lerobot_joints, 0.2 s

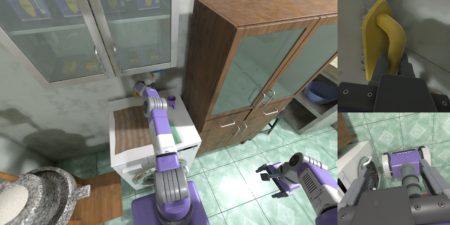R joints -40 48 -11 87 -11 56 39, 450 77 182, 0 0 -100, 0 -100 0, 94. L joints 83 55 -25 45 61 25 41, 34 926 101, 12 70 -71, 11 70 71, 23. Torso joints 280. Camera -8 72 862, 18 59 -79, 96 -29 0
{"right_j1.pos": -39.6, "right_j2.pos": 48.2, "right_j3.pos": -10.6, "right_j4.pos": 87.0, "right_j5.pos": -10.9, "right_j6.pos": 56.5, "right_j7.pos": 38.7, "right_grip.pos": 100, "left_j1.pos": 82.9, "left_j2.pos": 54.6, "left_j3.pos": -24.8, "left_j4.pos": 45.3, "left_j5.pos": 61.2, "left_j6.pos": 25.1, "left_j7.pos": 40.5, "left_grip.pos": 24, "t1.pos": 279.5}

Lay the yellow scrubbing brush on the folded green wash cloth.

{"right_j1.pos": -39.6, "right_j2.pos": 48.1, "right_j3.pos": -10.6, "right_j4.pos": 87.2, "right_j5.pos": -10.9, "right_j6.pos": 56.4, "right_j7.pos": 38.7, "right_grip.pos": 100, "left_j1.pos": 84.7, "left_j2.pos": 49.1, "left_j3.pos": -17.8, "left_j4.pos": 54.8, "left_j5.pos": 64.5, "left_j6.pos": 23.0, "left_j7.pos": 28.0, "left_grip.pos": 0, "t1.pos": 279.6}
